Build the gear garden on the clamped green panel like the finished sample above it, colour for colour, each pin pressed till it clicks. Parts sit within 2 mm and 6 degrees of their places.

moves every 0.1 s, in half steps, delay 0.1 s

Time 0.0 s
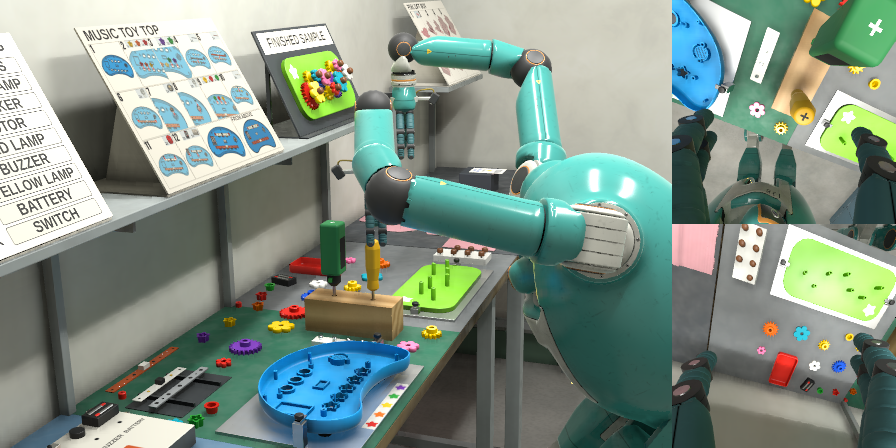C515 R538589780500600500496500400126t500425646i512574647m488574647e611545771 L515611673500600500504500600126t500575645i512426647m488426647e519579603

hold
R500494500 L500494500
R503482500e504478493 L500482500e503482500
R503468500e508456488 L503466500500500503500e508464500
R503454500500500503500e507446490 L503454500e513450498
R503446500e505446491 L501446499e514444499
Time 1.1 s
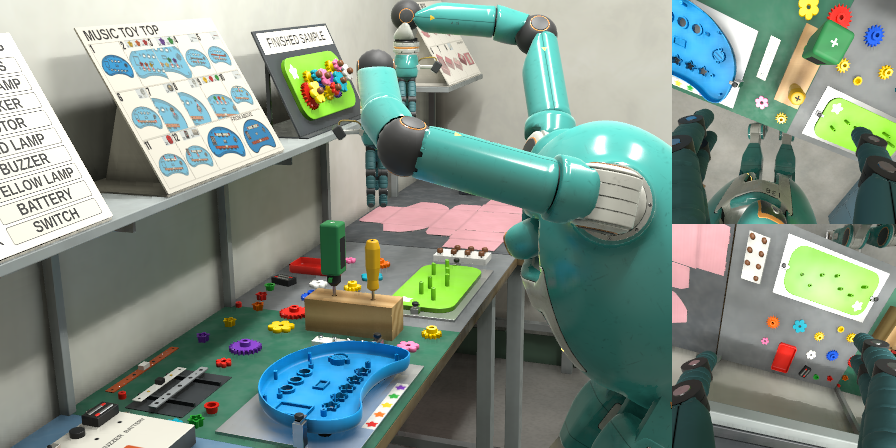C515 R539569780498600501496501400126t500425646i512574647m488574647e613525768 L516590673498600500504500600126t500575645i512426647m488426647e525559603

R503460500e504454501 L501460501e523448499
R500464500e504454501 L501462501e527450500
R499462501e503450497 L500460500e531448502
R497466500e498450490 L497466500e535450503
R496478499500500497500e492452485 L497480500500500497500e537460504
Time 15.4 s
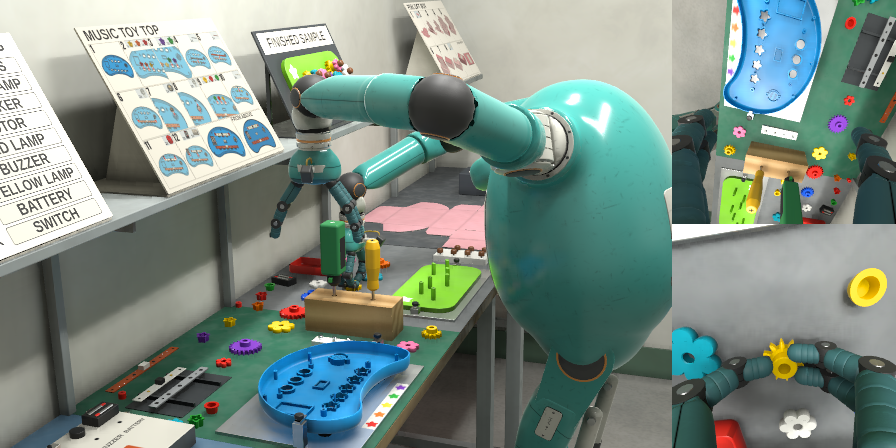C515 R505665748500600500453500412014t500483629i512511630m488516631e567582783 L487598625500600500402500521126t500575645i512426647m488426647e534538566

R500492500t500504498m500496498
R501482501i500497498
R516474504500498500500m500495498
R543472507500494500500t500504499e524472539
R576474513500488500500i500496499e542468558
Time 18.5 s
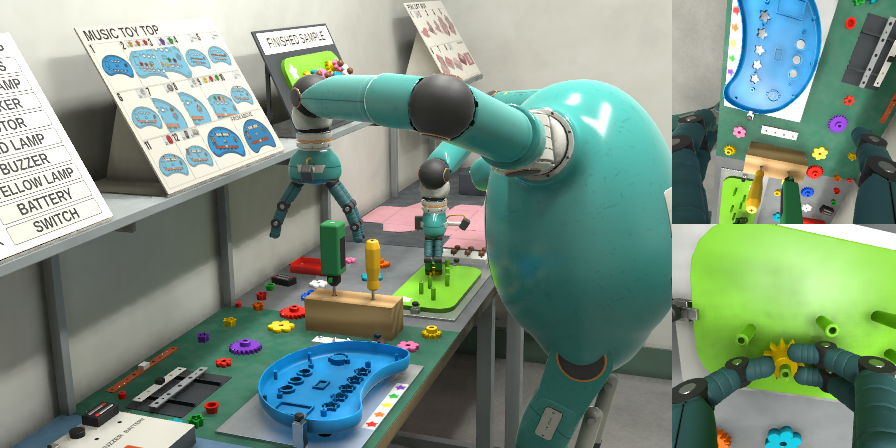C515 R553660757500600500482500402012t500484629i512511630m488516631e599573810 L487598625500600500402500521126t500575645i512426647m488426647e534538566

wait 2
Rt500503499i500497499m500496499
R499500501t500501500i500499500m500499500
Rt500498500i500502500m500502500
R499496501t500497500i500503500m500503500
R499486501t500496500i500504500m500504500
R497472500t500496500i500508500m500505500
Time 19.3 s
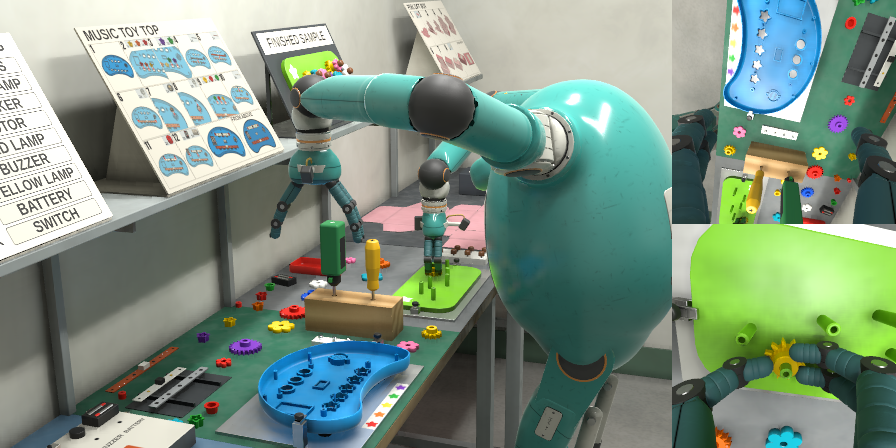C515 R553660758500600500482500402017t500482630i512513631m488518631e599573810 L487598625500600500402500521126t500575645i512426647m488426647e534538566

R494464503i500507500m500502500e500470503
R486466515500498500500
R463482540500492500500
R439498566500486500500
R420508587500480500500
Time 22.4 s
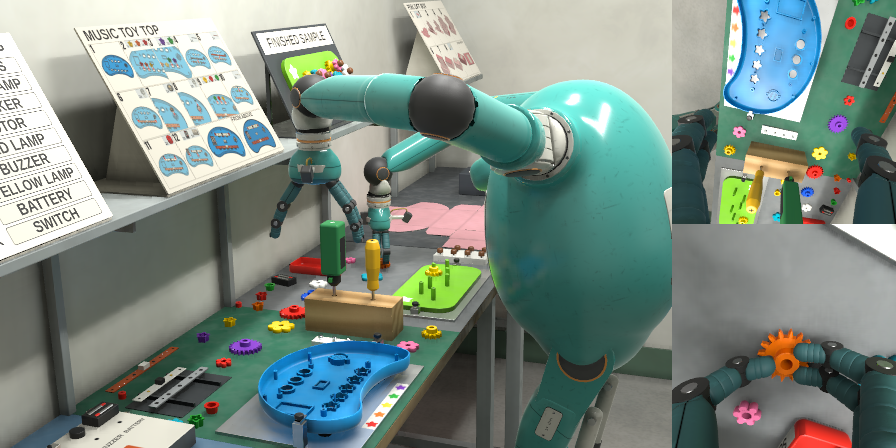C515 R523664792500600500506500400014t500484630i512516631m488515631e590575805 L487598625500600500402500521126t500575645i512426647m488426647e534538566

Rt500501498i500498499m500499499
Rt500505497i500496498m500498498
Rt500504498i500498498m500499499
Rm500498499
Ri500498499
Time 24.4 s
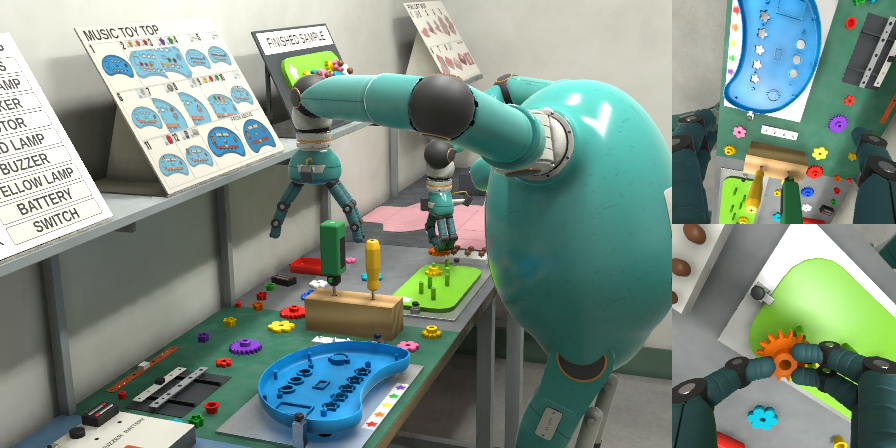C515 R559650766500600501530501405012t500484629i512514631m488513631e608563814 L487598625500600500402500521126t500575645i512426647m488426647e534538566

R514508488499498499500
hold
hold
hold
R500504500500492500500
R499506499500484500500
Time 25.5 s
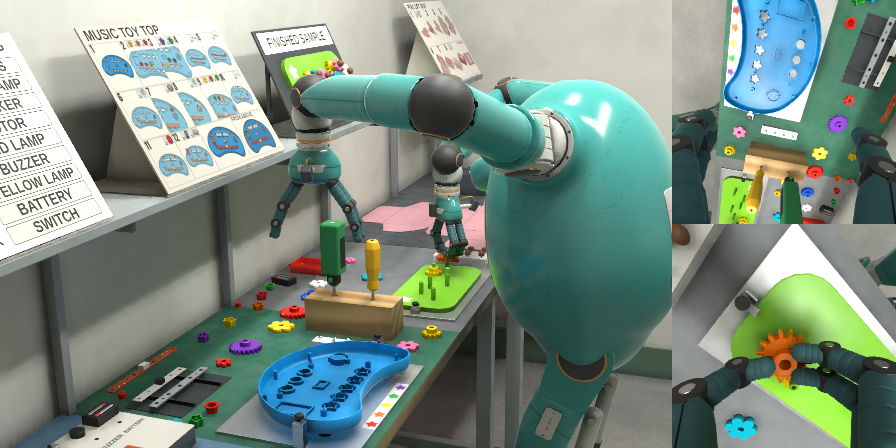C515 R562653763500600500539500408012t500484629i512514631m488513631e608565814 L487598625500600500402500521126t500575645i512426647m488426647e534538566

R499520501
R499522501e491506498
R500520500
R500518500
R500516500
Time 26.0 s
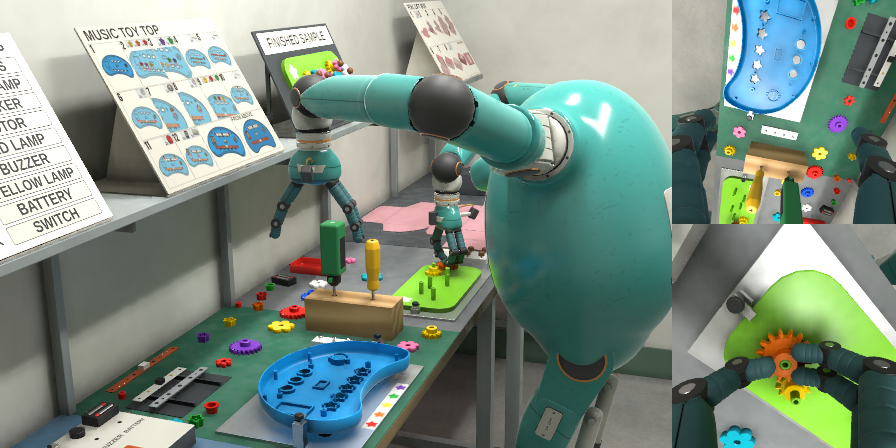C515 R562658763500600500539500408012t500484629i512514630m488513631e607567814 L487598625500600500402500521126t500575645i512426647m488426647e534538566

hold
R500502500
hold
R500502500
Rt500504499i500496498m500496498
R500500500t500501499i500499499m500499499
Rt500499500i500501500m500501500
R500498500t500498500i500502500m500502500
R500494500t500496500i500504500m500504500
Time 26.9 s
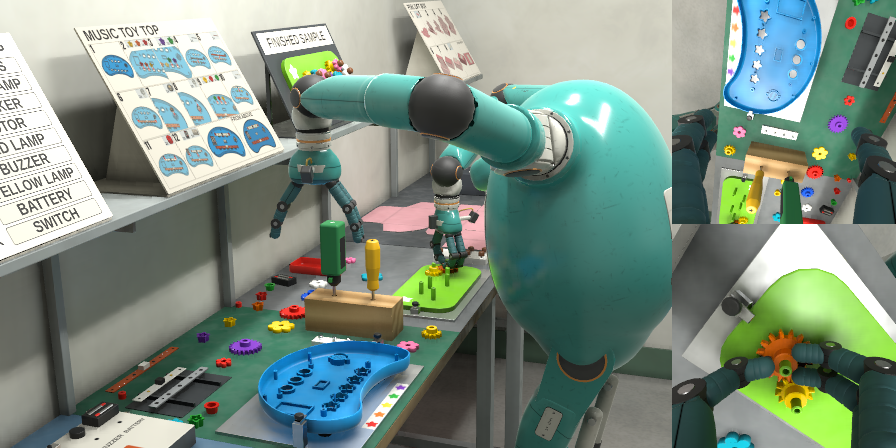C515 R562660764500600500539500408014t500483629i512515630m488514630e607569814 L487598625500600500402500521126t500575645i512426647m488426647e534538566

R499484501t500495500i500505500m500505500
R497476500t500497500m500505500
R493470496
R484470488
R460486466
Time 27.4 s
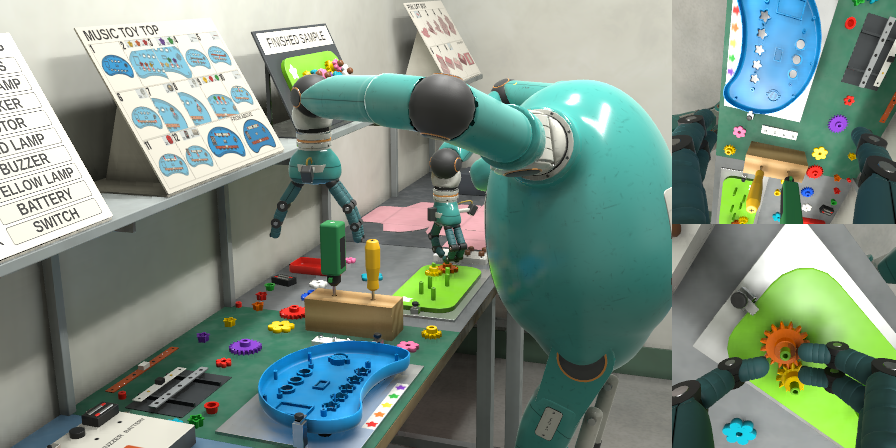C515 R560653762500600500539500408024t500479629i512520630m488520630e606565813 L487598625500600500402499521126t500575645i512426647m488426647e534538566

R435504443
R411510429
R396506421
R389504417
R385502415e399516409
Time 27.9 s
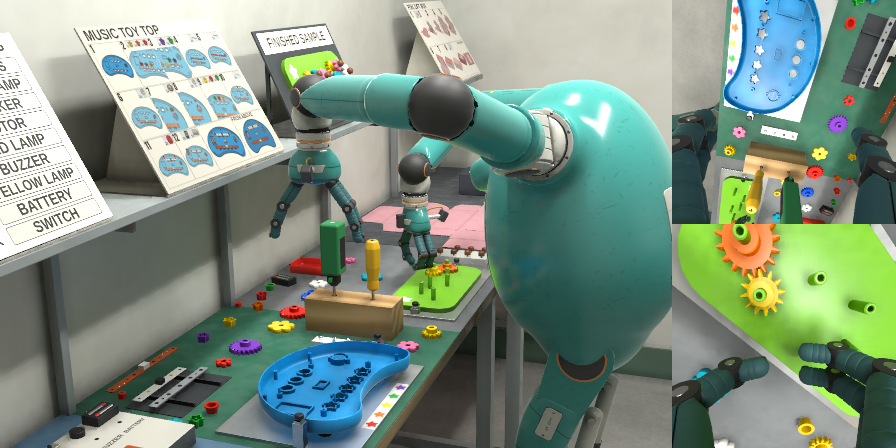C515 R538655746500600500539500408024t500479629i512520630m488520630e585571803 L487598625500600500402500521126t500575645i512426647m488426647e534538566

R386502411e407514400
R389504411e418516394
R396502415
R406496424
R431504445
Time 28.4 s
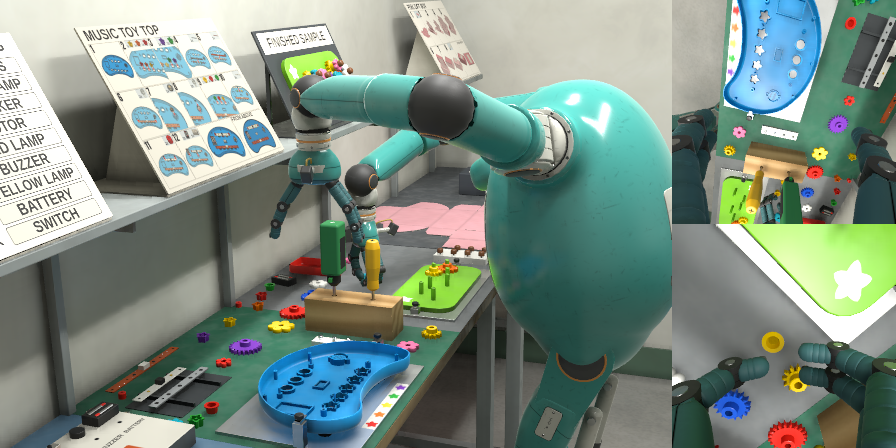C515 R508655722501600500539499408024t500479629i512520630m488520630e561576776 L487598625500600500402500521126t500575645i512426647m488426647e534538566

R459514468
R481512488
R494504497
hold
hold
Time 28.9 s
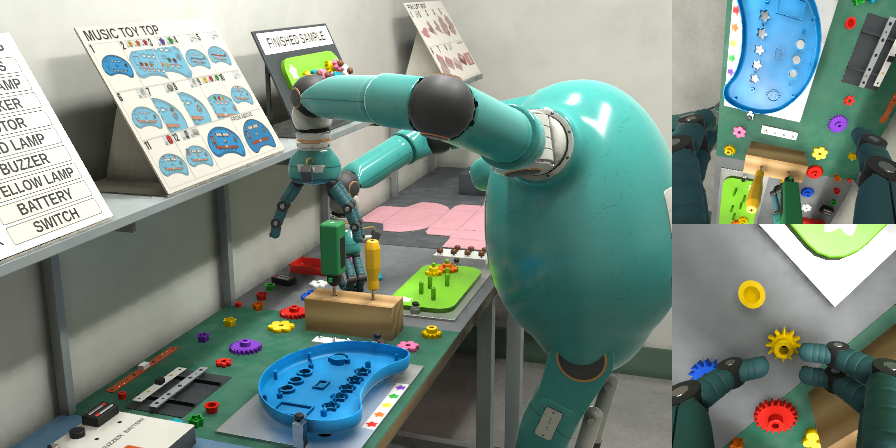C515 R500657716500600500539500408024t500479629i512520630m488520630e555579762 L487598625500600500402500521126t500575645i512426647m488426647e534538566

hold
hold
R499514501
R499528501
R497532500
R496524499
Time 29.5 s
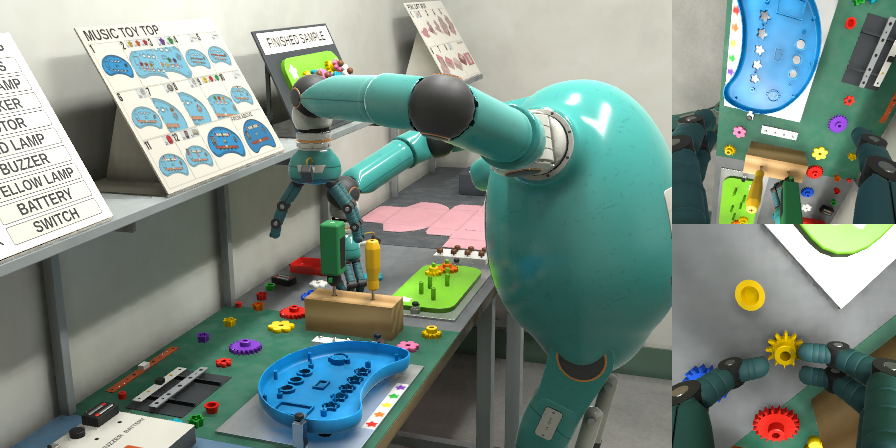C515 R500661716500600500539500408024t500479629i512520630m488520630e556581762 L487598625500600500402500521126t500575645i512426647m488426647e534538566

R497518500
R499514501
R499508501
hold
hold
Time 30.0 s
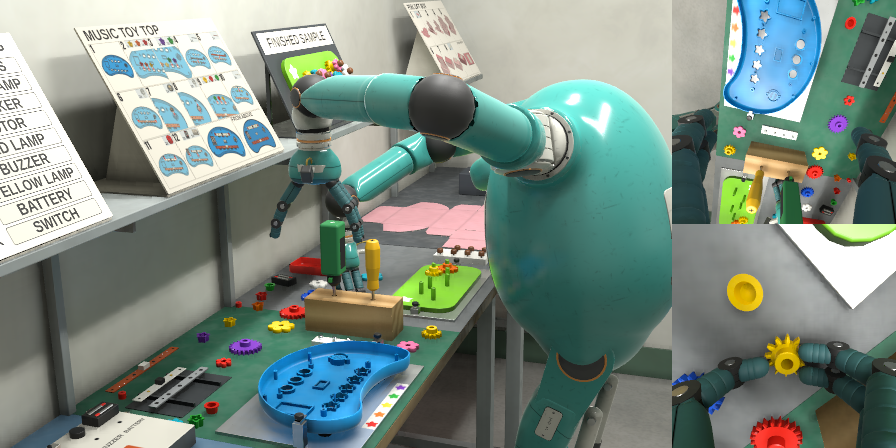C515 R499665716500600500539500408024t500479629i512520630m488520630e556584760 L487598625500600500402500521126t500575645i512426647m488426647e534538566

hold
Rt500506500i500495500m500495500
hold
Rt500505500m500495500
Rt500503500i500495500m500495500
Rt500498500i500501500m500495500
Ri500499500m500499500
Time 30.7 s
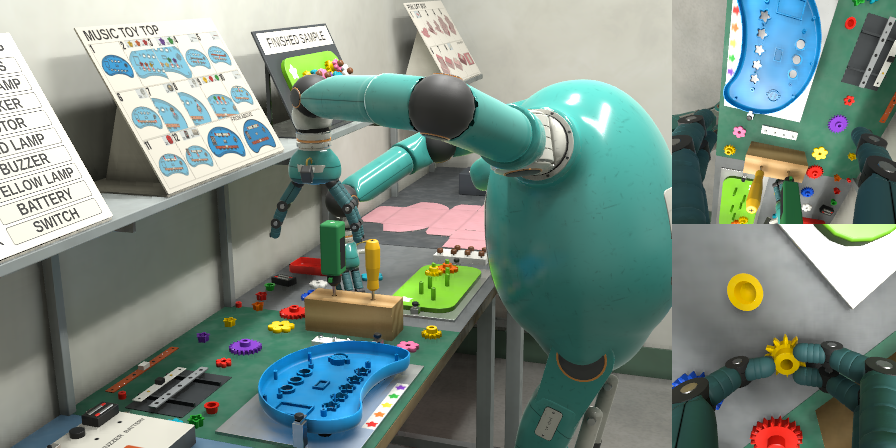C515 R499665716500600500539500408014t500484630i512515631m488514631e556583760 L487598625500600500402500521126t500575645i512426647m488426647e534538566

Rt500501499i500498499m500499499
Rt500505497i500496498m500499498
Rt500503499i500498499m500499499
Rt500502499i500498499m500498499
Rt500502499i500497499
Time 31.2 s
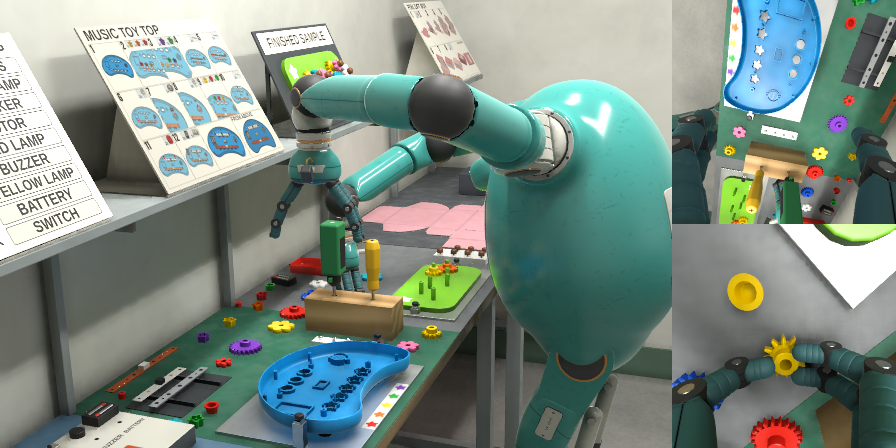C515 R499665716500600500539500408013t500484629i512515630m488513630e556583760 L487598625500600500402500521126t500575645i512426647m488426647e534538566

Rt500503499
Rt500504499i500496499m500497499
R500494500i500496498
R500482500500498500500i500495498m500496499
R514474502500492500500
R538474506500484500500e507474537
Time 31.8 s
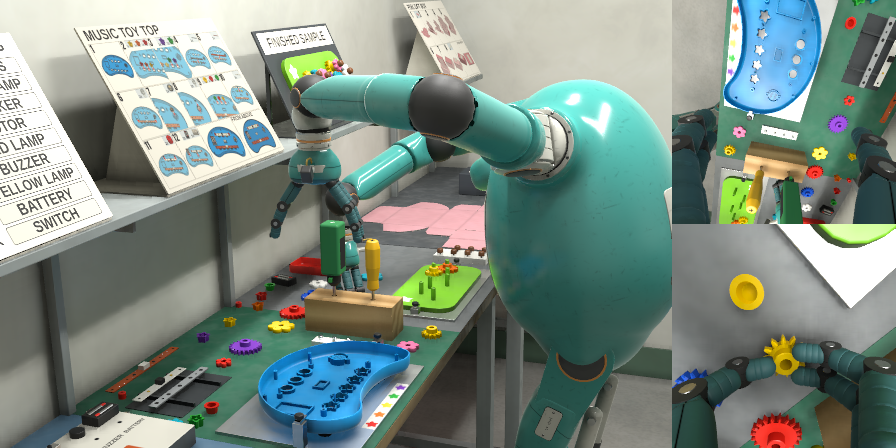C515 R499663716500600500539500408012t500484629i512515631m488513630e556582760 L487598625500600500402500521126t500575645i512426647m488426647e534538566

R566474512500468500500e516470559
R589472519500450500500t500504498m500496498e527468574
R604474523501436499500
R610474520501432499500i500495497
R607476517500436497500t500505498i500494497
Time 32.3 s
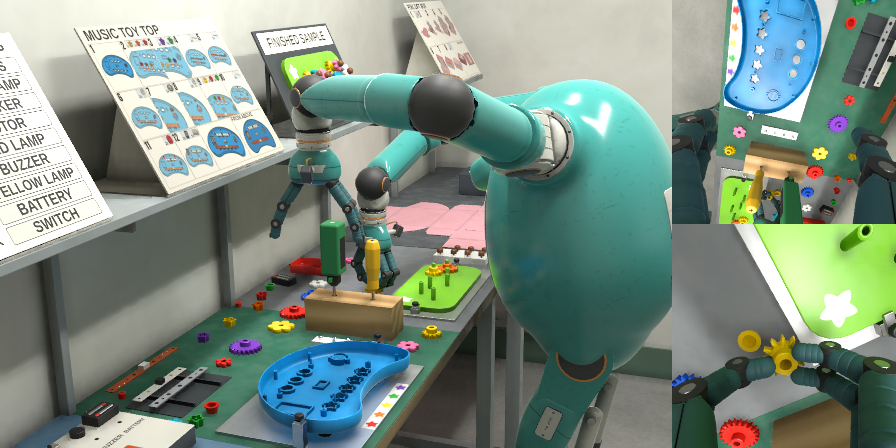C515 R518655720499600500570501428012t500484629i512514631m488513631e561574777 L487598625500600500402500521126t500575645i512426647m488426647e534538566

R600474516500444497500m500495497
R580482514500458497500
R548496509500476497500
R521504503500490497500t500504498i500495497m500496498
Rm500497498
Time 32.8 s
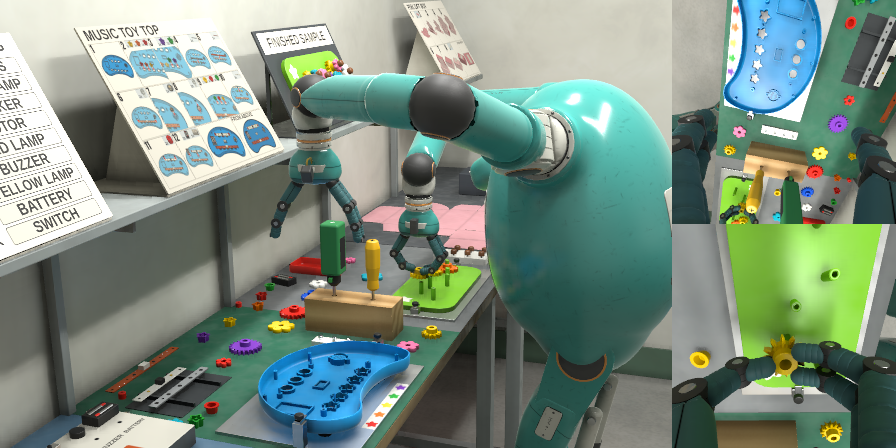C515 R542650723499600500594501466012t500484629i512514631m488513631e570569789 L487598625500600500402500521126t500575645i512426647m488426647e534538566

R501502499
R500500500500500500500
R500500500t500503499i500495498
R497502500500506500500
R496506499500516500500
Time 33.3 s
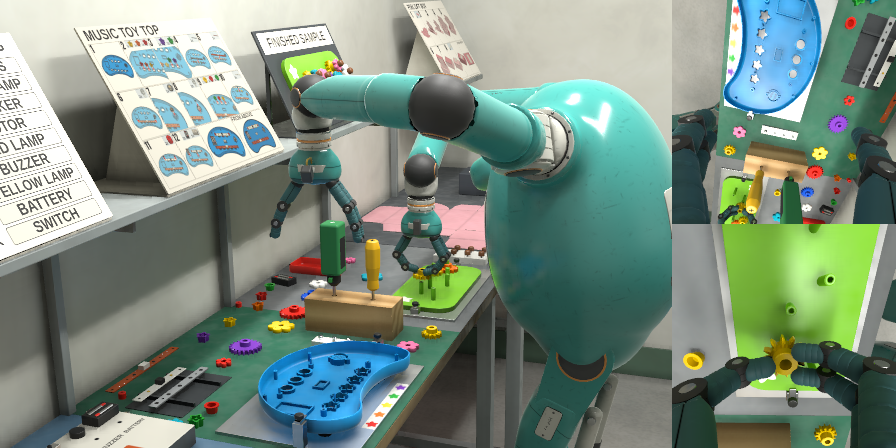C515 R543651723500600500594500466012t500484629i512514631m488513630e570569789 L487598625500600500402500521126t500575645i512426647m488426647e534538566

R496506502500518500500
R499508501500510500500
R499508501
R499510499
R499514499
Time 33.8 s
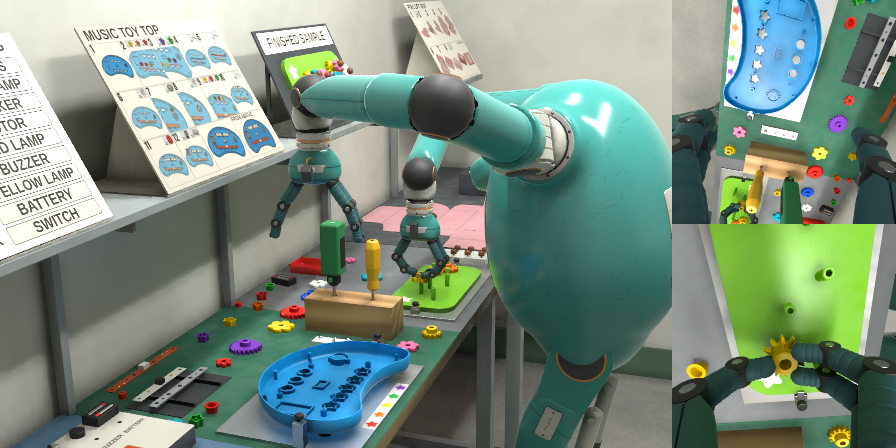C515 R542653724500600500591500458012t500484629i512514631m488513630e570571789 L487598625500600500402500521126t500575645i512426647m488426647e534538566

R499520501
R497524503t500504498i500495497
R496524502
R497522500
R497518500t500504498i500493496m500495498
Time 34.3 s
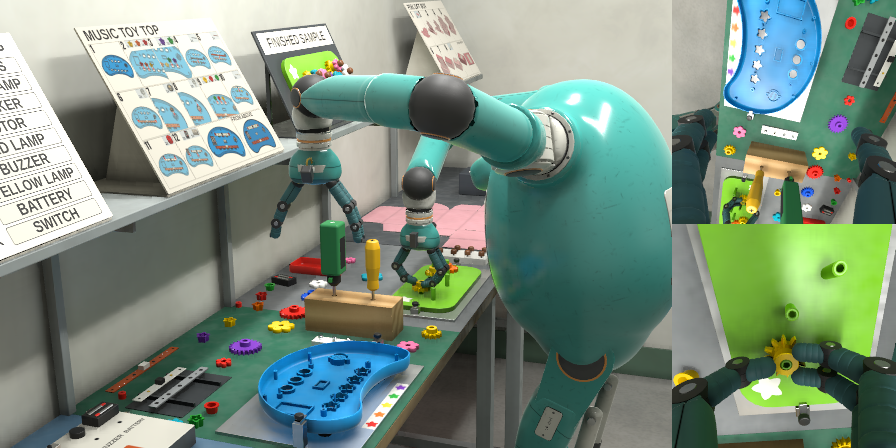C515 R542658723500600500591500458012t500485629i512515631m488513630e570575788 L487598625500600500402500521126t500575645i512426647m488426647e534538566

R497512500t500505498
hold
hold
R499500501t500503498i500494497m500496498 L505508507t500496500i500504500m500504500
R499498501t500501499i500498499m500499499 L509512517t500488500i500512500m500512500
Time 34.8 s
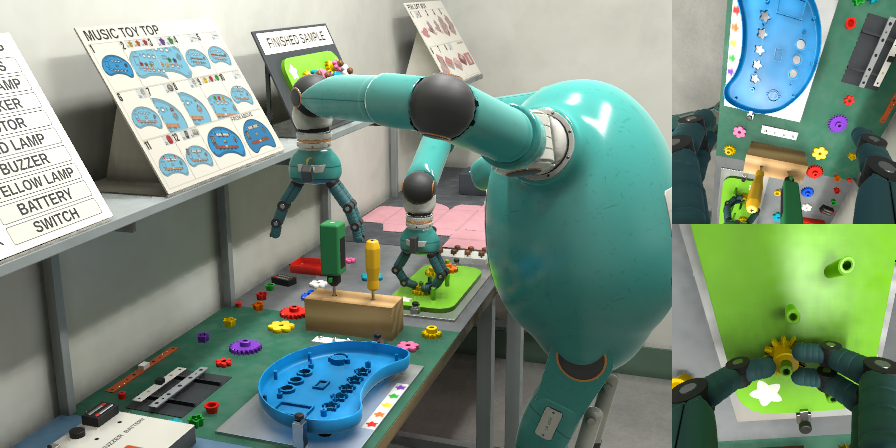C515 R542660723500600500591500458012t500485629i512515631m488513630e570576788 L487598625499600500402499521126t500575645i512426647m488426647e534538566

R499498501t500499500i500501500m500501500 L510508534t500488500i500512500m500512500
R499494501t500498500i500502500m500502500 L509500552500502500500t500490500i500511500m500511500
R499486501t500496500i500503500m500503500 L513500583t500493500i500511500m500511500
R500478503t500495500i500505500m500504500 L517502605500502500500t500495500i500511500m500511500
R502470507500502500500m500506500 L522504621500504500500t500495500i500511500m500511500
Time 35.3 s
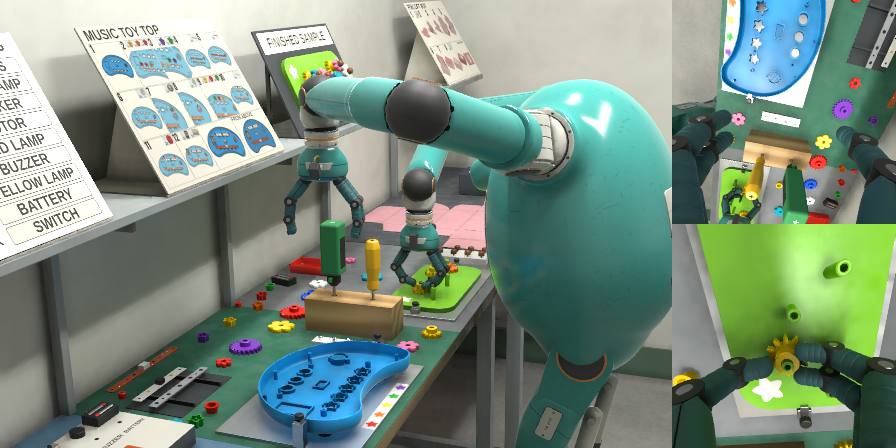C515 R541658724500600500591500458018t500482629i512517631m488516630e570575788 L491600640500600500403500522098t500559646i512444647m488444647e526540571

R506468514m500504500 L526506628t500494499i500511498m500511498e417514590
R523474537500508500500t500499501e528470534 L528514632500504500500t500492500i500511494m500511494
R539480564500514500500e550472555 L528520632t500492499i500512488m500512488
R557482585500522500500e578472572 L529528630501504499500t500491498i500512486m500512486
R569482596500528500500 L529534625501504499500t500491495i500511490m500511490
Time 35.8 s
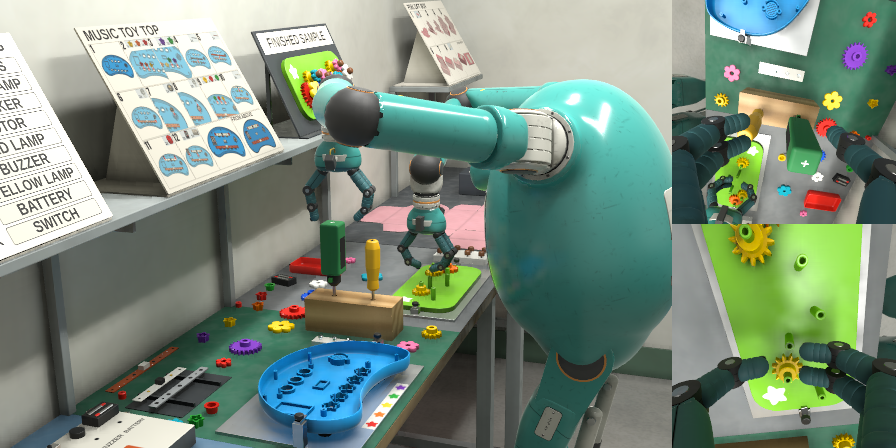C515 R548651734500600500587501450025t500478630i512521631m488520631e576568796 L498603675500600499403500526068t500549645i512464638m488464638e504545598

R571478603500534500500 L526536622501504501500t500491492i500510495m500510495
R569478602500536497500 L523540619501504501500t500490488i500510498m500510498
R566476602500538497500 L524550615501504501500t500490491i500506499m500506499
R564476602500538500500 L524558607501504501500t500499501i500502500m500502500
R564474602500538500500 L521568604501504499500t500499502i500503499m500503499
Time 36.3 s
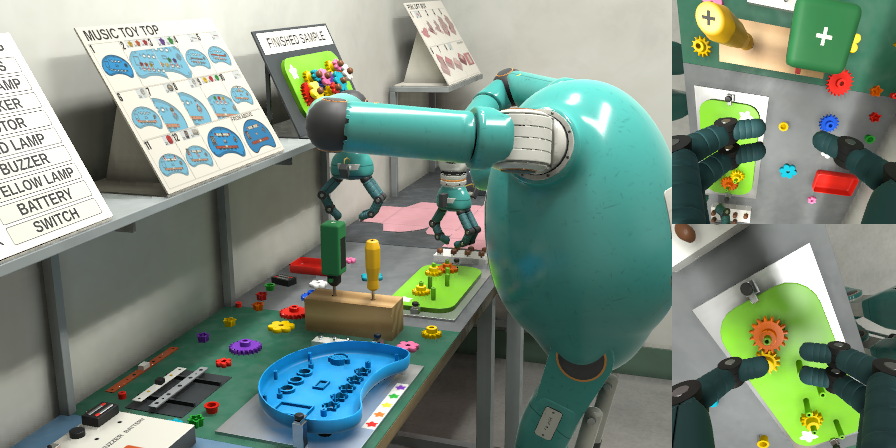C515 R567645762500600500566500425025t500478630i512521631m488521631e608559814 L505615708500600499404500529039t500533633i512477630m488477630e495553631

R565472601501536499500 L515576604501504499500t500503500i500502500m500502500
R565472601501530499500 L511584603501504501500t500491494i500502500m500502500
R565476595500524500500 L505584595501504501500t500489494
R551480574500518500500 L488588581501504501500t500490496
R532486548501510499500 L466584564t500497498
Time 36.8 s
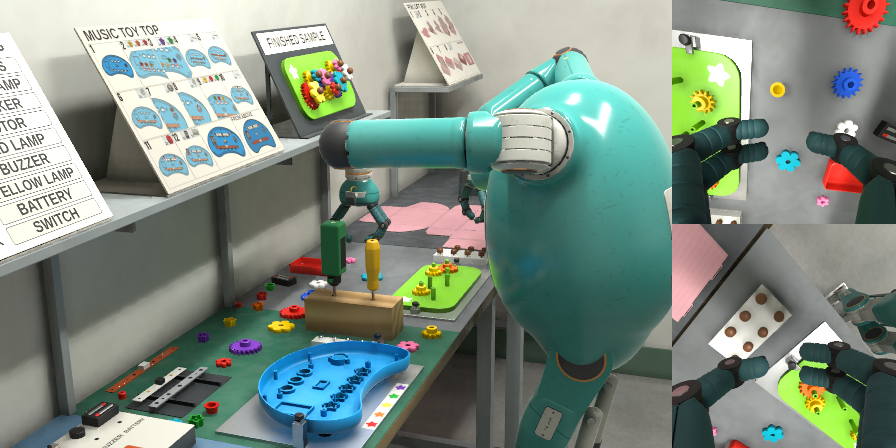C515 R585638789499600500541500409025t500478630i512521631m488521631e645547814 L509637736501600499406501533030t500526630i512479630m488479630e500566660

R512492525 L435572532503502500500t500495497i500505498m500505498
L411560499t500498500i500500501m500500501
R499500499500500500500 L400544470501502501500t500497499i500502499m500502499
L402532456501504501500t500500502i500498501m500498501
L425524461t500500501
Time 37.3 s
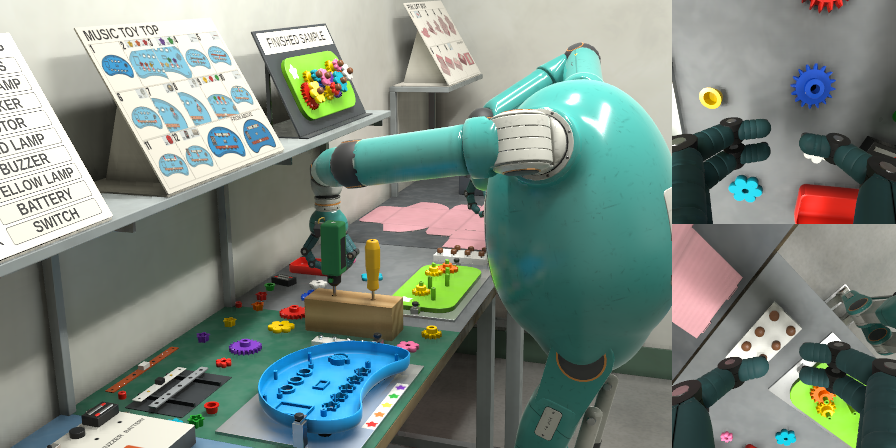C515 R587636793500600500539500408025t500478630i512521631m488521631e652545812 L489653738501600499406501535023t500521628i512481630m488481630e506577669

R500500500 L454520476
L477510490
hold
L499500499
hold
hold
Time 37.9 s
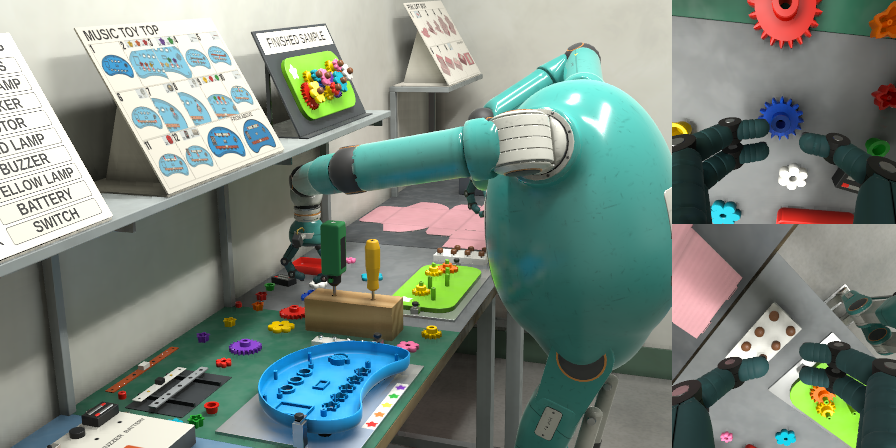C515 R587636793500600500539500408025t500478630i512521631m488521631e652545812 L480657734500600500407500536025t500522629i512480631m488480631e505580666

hold
L501514499
L503528500499500501500
L504534501
L502528504
L500522503
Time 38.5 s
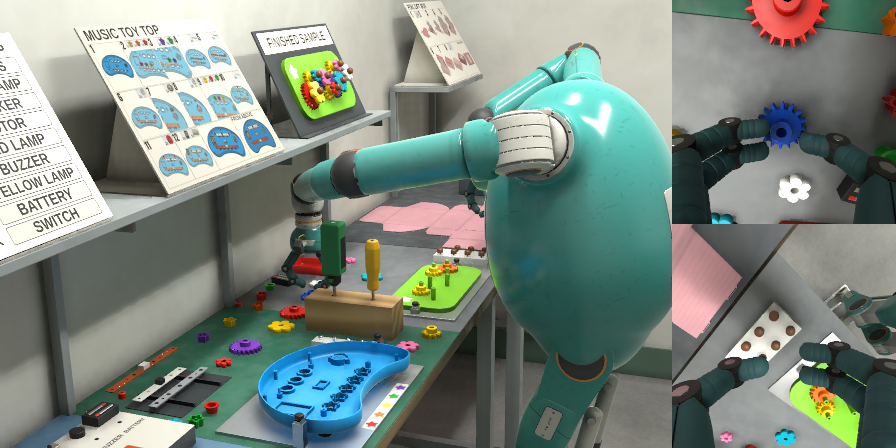C515 R587636793500600500539500408025t500478630i512521631m488521631e652545812 L480662734500600499407500536025t500522629i512480631m488480631e506582667

L501516501
hold
hold
hold
Lt500495500i500505500m500505500
hold
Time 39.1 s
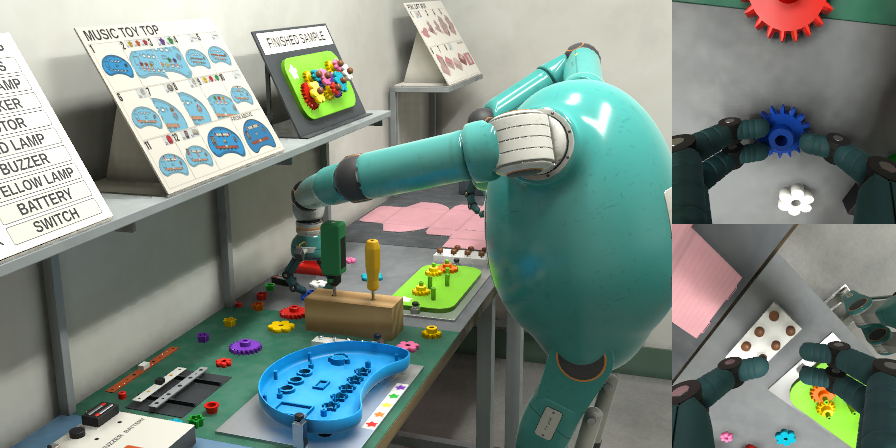C515 R587636793500600500539500408025t500478630i512521631m488521631e652545812 L480665734500600499407500536025t500521629i512480631m488480630e507584668

Lt500495500i500505500m500505500
Lt500497500i500505500m500505500
Lt500497500i500502500m500505500
Lt500503500i500500499m500505500
Lt500500499i500502499m500501499
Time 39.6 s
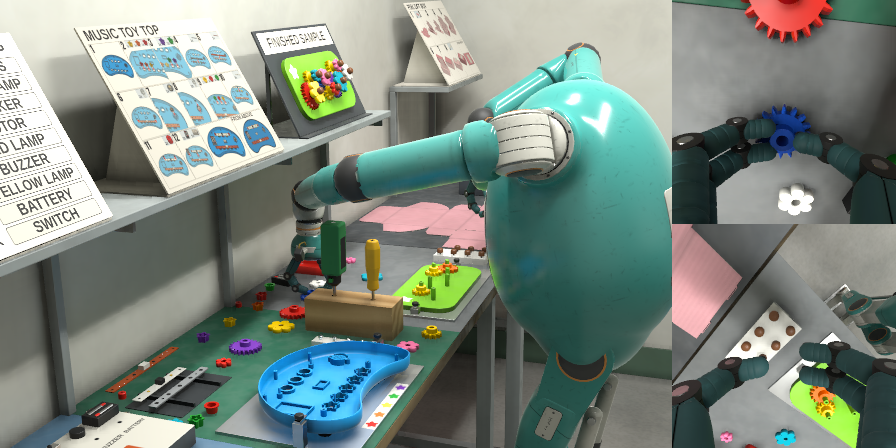C515 R587636793500600500539500408025t500478630i512521631m488521631e652545812 L480665734500600499407500535014t500516630i512485631m488487631e507584668

Lt500497498i500503499m500502499
Lt500494497i500504498m500502498
Lt500495498
Li500505498
L500494500
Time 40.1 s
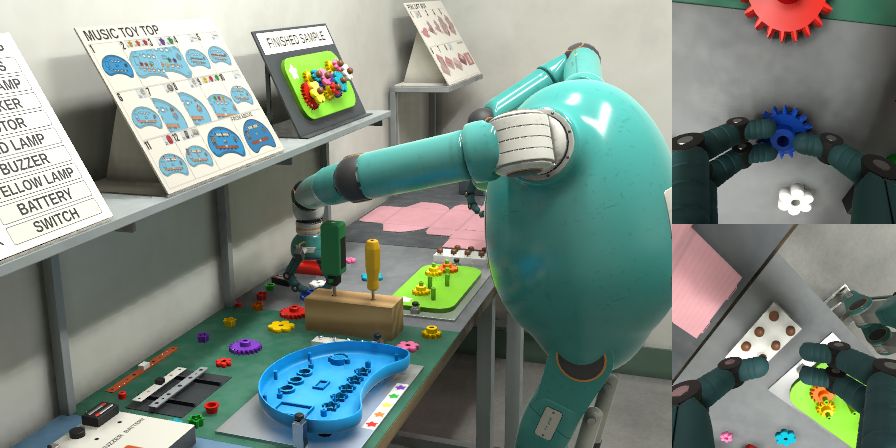C515 R587636793500600500539500408025t500478630i512521631m488521631e652545812 L480665734500600499407500535013t500516629i512485630m488487630e507584668

L500484500
L518478501500504500500m500503498
L548478501500508500500
L582480500500514500500
L615478500500522500500
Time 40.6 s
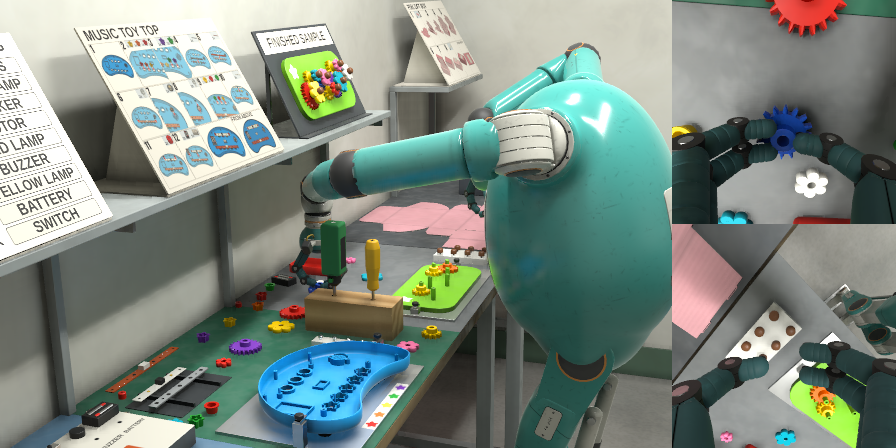C515 R587636793500600500539500408025t500478630i512521631m488521631e652545812 L487660734499600499408499539013t500516629i512486631m488487630e505581665

L632478499499528499500
L636478497500532497500t500495498m500504498
L633478498500534497500i500506497
L630478500499534499500t500494498m500505498
L625478501499532499500
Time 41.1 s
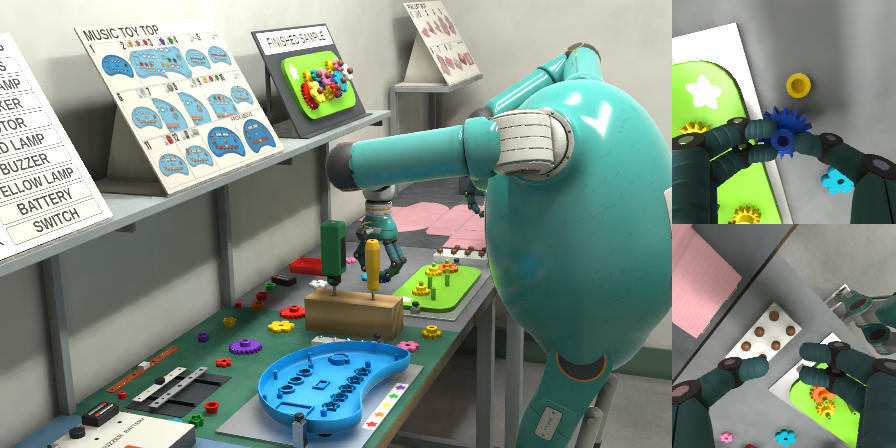C515 R587636793500600500539500408025t500478630i512521631m488521631e652545812 L523654733499600500423500564012t500516629i512486631m488487630e503578663

L616480498499526499500t500496498m500504498e516488539
L590488496499518499500i500505497
L561498499499510499500t500497499
L533504500501504499500
L511504500501502499500
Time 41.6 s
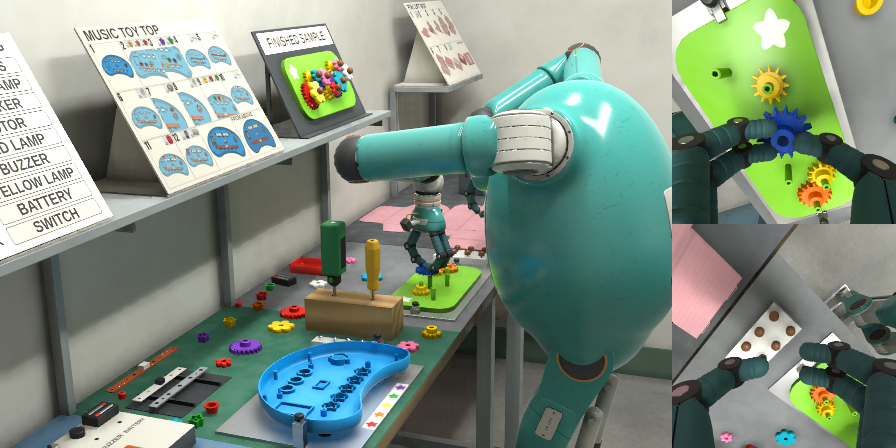C515 R587636793500600500539500408025t500478630i512521631m488521631e652545812 L547651733499600499436500577012t500516629i512486631m488487631e507576672

L503502500
hold
hold
L499502499499506499500
L500504497499510499500
L499508499500506500500
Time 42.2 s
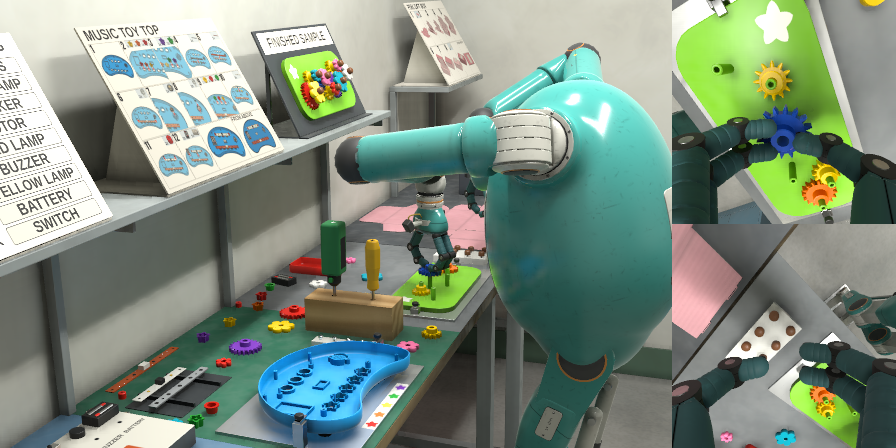C515 R587636793500600500539500408025t500478630i512521631m488521631e652545812 L548652733500600499438501578012t500516629i512486631m488487631e508576673

L500510500
L500510500
L500512500
L499518499
L497522497
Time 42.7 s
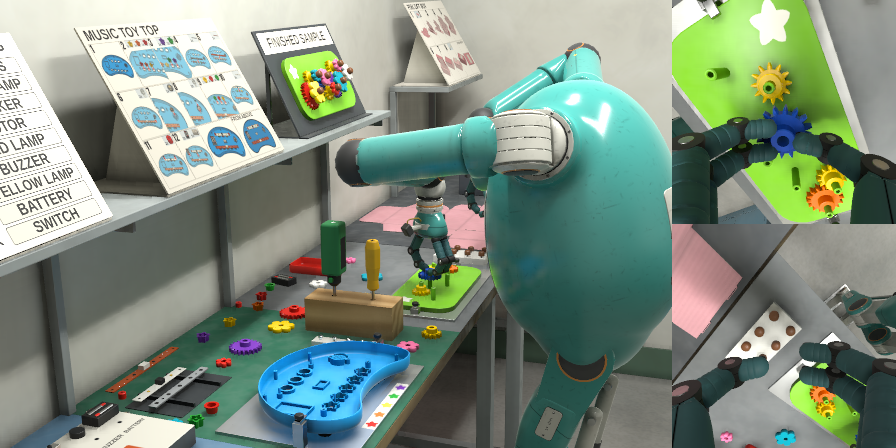C515 R587636793500600500539500408025t500478630i512521631m488521631e652545812 L548654733500600499440501580012t500516629i512486630m488487631e508578673

L499520499
L499520501
L499518501
L500516500
hold
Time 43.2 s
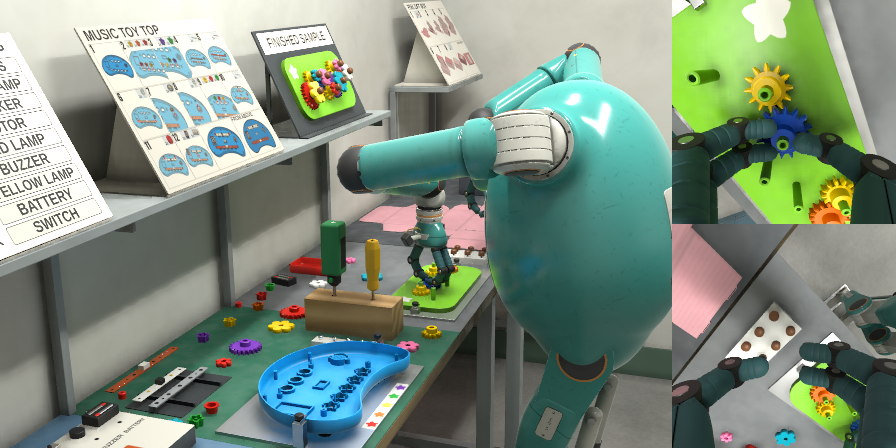C515 R587636793500600500539500408025t500478630i512521631m488521631e652545812 L548660732500600499440501580013t500516629i512486630m488487631e509581673

hold
Lt500496498i500505498
Lt500495498i500506498
Lt500496498i500505498
Lt500499499i500502499m500501499
L499502501t500501500i500499500m500499500
L499500501t500502500i500498500m500498500
L500498500t500504500i500496500m500496500
L500486500t500505501i500495500m500495500
L499474499t500503500m500494500
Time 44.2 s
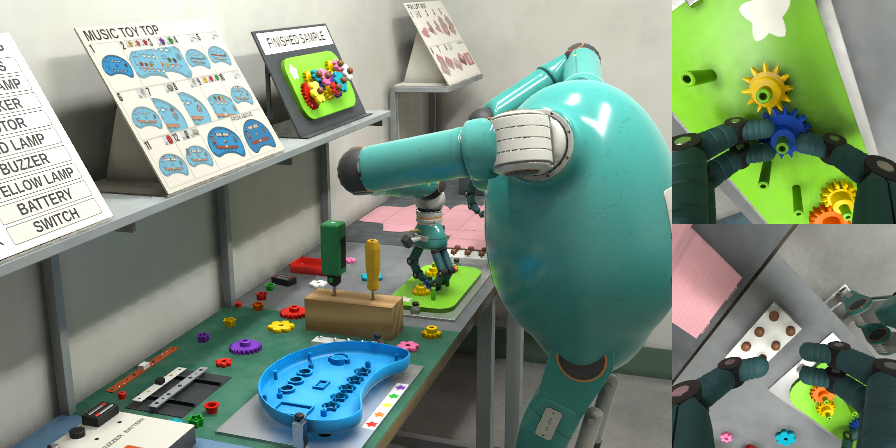C515 R587636793500600500539500408025t500478630i512521631m488521631e652545812 L548660733500600499440501580019t500520629i512483630m488485630e509582673

L493466499500502500500
L480466495500504500500
L447478489500510500500
L414492484500518500500
L387500478500526500500
